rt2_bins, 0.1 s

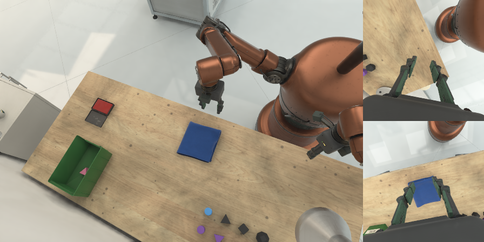R 471 -438 1069, 1 0 -100, -4 100 0, 57. L 511 -12 1107, 0 0 -100, -73 68 0, 46. Camera 861 -232 1972, -29 -30 -91, -43 89 -16

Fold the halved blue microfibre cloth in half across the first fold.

0 120 125 131 128 128 128 150 128 128 128 128 128 128 171
